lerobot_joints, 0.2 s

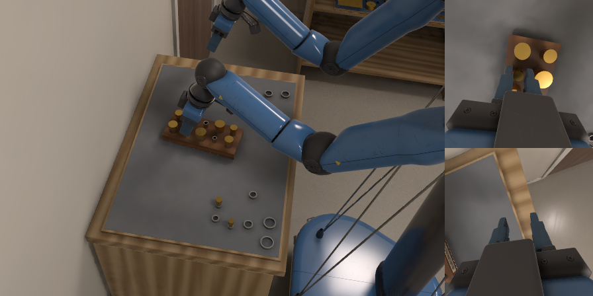R joints 16 25 97 3 -102 -6, 611 -358 114, 34 -5 -94, -16 -99 0, 40. L joints -27 35 72 -5 -91 17, 631 -48 66, 27 -4 -96, -16 -99 0, 23. Torso joints 697. Base. Camera 435 811 1070, 7 -62 -78, -99 -16 4
{"right_j1.pos": 16.1, "right_j2.pos": 24.7, "right_j3.pos": 97.2, "right_j4.pos": 2.7, "right_j5.pos": -102.3, "right_j6.pos": -6.0, "right_grip.pos": 42, "left_j1.pos": -27.4, "left_j2.pos": 34.7, "left_j3.pos": 72.2, "left_j4.pos": -5.0, "left_j5.pos": -91.4, "left_j6.pos": 17.4, "left_grip.pos": 24, "t1.pos": 697.4, "forward.pos": 0.0, "left.pos": 0.0, "turn_left.pos": 0.0}

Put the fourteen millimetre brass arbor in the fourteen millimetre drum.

{"right_j1.pos": 16.1, "right_j2.pos": 24.7, "right_j3.pos": 97.3, "right_j4.pos": 2.7, "right_j5.pos": -102.3, "right_j6.pos": -6.0, "right_grip.pos": 42, "left_j1.pos": -27.2, "left_j2.pos": 34.7, "left_j3.pos": 74.4, "left_j4.pos": -4.9, "left_j5.pos": -93.7, "left_j6.pos": 17.0, "left_grip.pos": 24, "t1.pos": 697.5, "forward.pos": -0.1, "left.pos": 0.2, "turn_left.pos": 0.0}
